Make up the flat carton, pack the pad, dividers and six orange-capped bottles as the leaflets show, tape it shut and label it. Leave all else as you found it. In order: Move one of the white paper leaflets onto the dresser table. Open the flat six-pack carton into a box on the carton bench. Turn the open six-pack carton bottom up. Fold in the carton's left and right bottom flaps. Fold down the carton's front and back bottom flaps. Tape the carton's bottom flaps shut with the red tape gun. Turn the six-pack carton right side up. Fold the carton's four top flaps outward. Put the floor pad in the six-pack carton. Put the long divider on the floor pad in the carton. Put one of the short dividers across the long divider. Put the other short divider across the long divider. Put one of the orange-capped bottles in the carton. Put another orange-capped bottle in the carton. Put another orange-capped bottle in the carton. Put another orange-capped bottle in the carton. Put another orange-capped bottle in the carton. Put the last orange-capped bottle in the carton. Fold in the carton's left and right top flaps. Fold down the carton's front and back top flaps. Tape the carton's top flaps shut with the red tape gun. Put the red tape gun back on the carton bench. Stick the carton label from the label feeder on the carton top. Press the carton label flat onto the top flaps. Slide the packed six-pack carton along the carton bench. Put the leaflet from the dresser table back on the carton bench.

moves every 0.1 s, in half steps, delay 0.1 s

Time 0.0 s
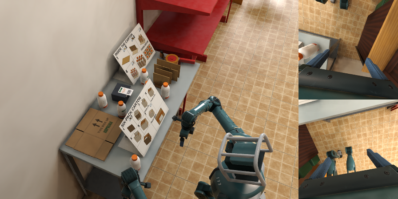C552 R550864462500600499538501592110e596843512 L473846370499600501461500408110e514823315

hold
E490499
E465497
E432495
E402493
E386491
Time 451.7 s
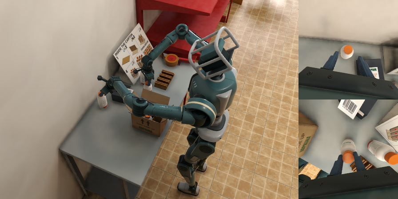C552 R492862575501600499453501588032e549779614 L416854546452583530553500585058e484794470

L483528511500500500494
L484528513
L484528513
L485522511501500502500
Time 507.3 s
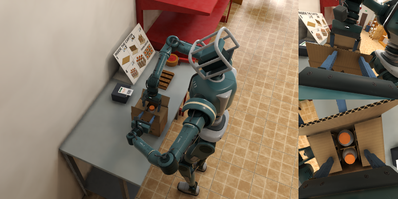C552 R499854513495599487409501541095e532781585 L495842491540522589591501459066e518802390

L505498513
L505500513
L507500510
L507500512
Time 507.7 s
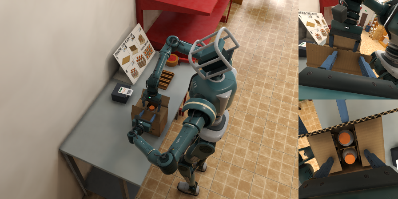C552 R499854513495599487409501541095e532781585 L496842493540522589591501459066e518802390

L505500513
L505502513
L505502513
L505502513
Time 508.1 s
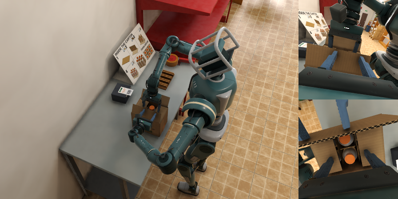C552 R499854513495599488409501541095e532781585 L497843495540522589591501459066e517802391

L506504515
L506504515
L506504515
L505504513
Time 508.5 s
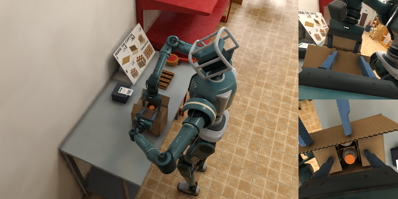C552 R499854513495599488409501541095e532781585 L497843497540522589591501459066e516803392

L507504512
L508506514
L508506514
hold
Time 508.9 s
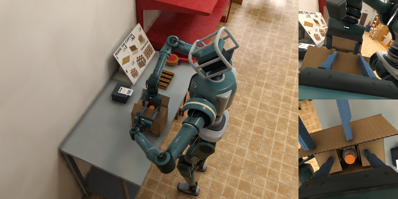C552 R499854513495599488409501541095e532781585 L498844499540522589591501459066e515804393

hold
hold
L504506509502500499500
R502504499499500498503 L506508515504500498500
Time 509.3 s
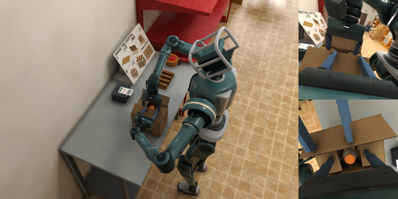C552 R499854513495599488409501541095e532781585 L499844500540522589591501459066e514804393

R503494501499500498503 L506510515503500497500
R501480502500500500496 L505508511503500497500
R500466504
R497452508498498501492
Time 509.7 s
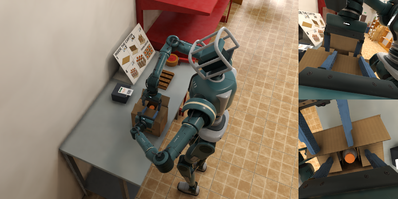C552 R499851513495599488409501541091e532780586 L500845502541519589591501458067e513805394

R498442510e514468512 L501504502500500500500
R499438513500500500495
R504444524498500501500
R507456538496500502494 L500504500
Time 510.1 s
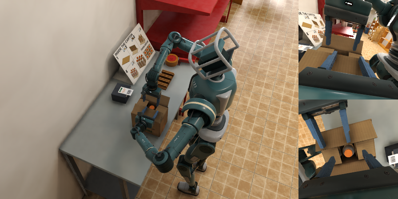C552 R498839516495599487409501541082e536774590 L500845502541518590591501458067e513806394

R512474554494500502500
R513488562493500503495
R513496562490500502500e539504566
R512500560492500501495
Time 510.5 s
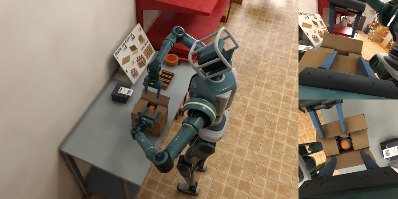C552 R501834527493598482409501541071e543773603 L500845502541518590591501458067e513806394

R515502561493500503500
R515510557493500503500
R509524537
R503540516498500501500
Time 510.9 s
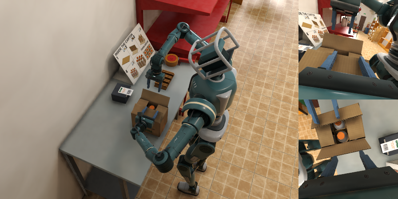C552 R504836539491597476409501541066e551777614 L500845502541518590591501458067e513805394

R499542503
R499532498
R500518496
hold
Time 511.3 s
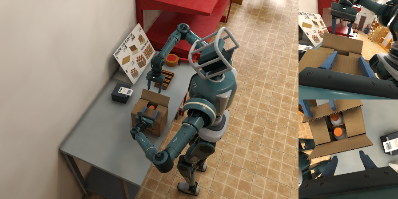C552 R504843540491597476409501541066e550780614 L500845502541518590591501458067e513805394

hold
hold
R499500498
R498500494
R494500492
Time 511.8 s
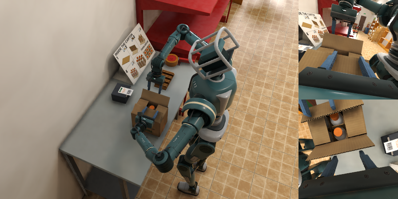C552 R504843539491597476409501541066e550780614 L500845502541518590591501458067e513805394

R493500490
R494498492
R496496491e496490491
R496494491 Le498498501
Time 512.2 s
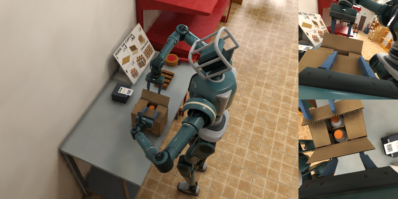C552 R502843537491597476409501541066e548780612 L500845502541518590591501458067e513806394

R496494491
R494494492
R496496491
R495494489
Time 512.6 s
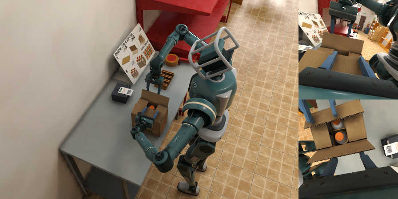C552 R502842535491597476409501541066e547778610 L500845502541518590591501458067e513805394

R495494489
R495496489
R495496489
R495496489
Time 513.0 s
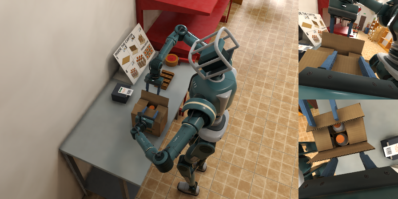C552 R501841533491597476409501541066e545778609 L500845502541518590591501458067e513805394

R495496489
R493496490
R493498490
R495498489
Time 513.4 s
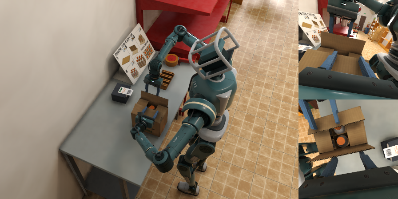C552 R500840531491597476409501540066e544778607 L500845502541518590591501458067e513805394

R495500487
R493500488
R493500488
R493500488
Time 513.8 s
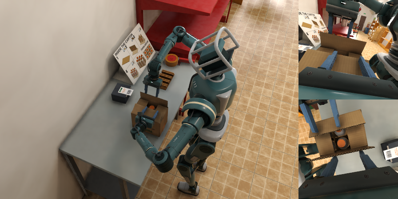C552 R499840529491597476409501540066e543778605 L500845502541518590591501458067e513805394

R495502487
R495502489
R493502490
R493504490
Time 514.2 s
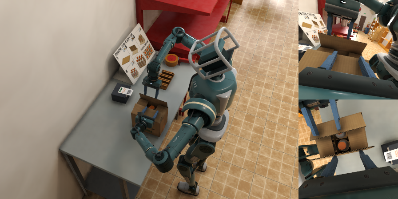C552 R498840527491597476409501540066e541778603 L500845502541518590591501458067e513805394

R493504490
R493506490
R493506490
R493506490
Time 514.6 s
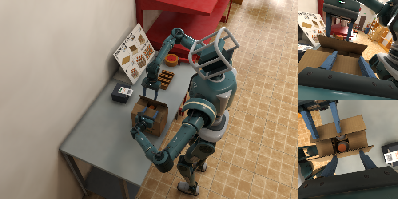C552 R496841524491597476409501540066e540779601 L500845502541518590591501458067e513805394

R493506490
R495506489
R495506489
R495508489
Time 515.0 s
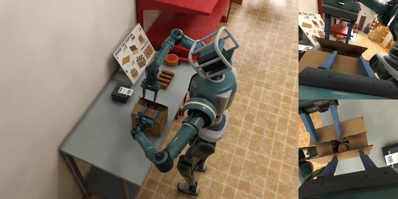C552 R496842522491597476408501540066e538779599 L500845502541518589591501458067e513805394

R495508489
R495508489
R495508489
R497508488
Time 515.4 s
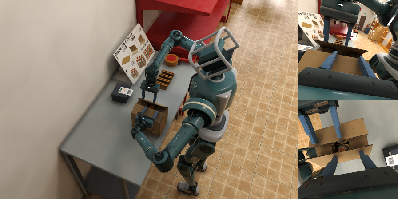C552 R495844521491597476408501540066e537780597 L500845502541518589591501458067e513805394

R496508486
R496510486
R495510489
R496510491
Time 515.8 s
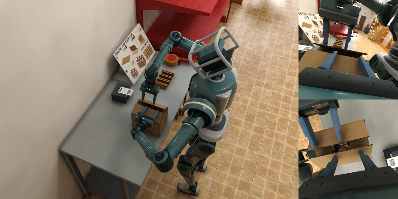C552 R494845519491597476408501540066e536781596 L500845502541518589591501458067e513805394

R496510491
R495512489
R496512491
R496514491
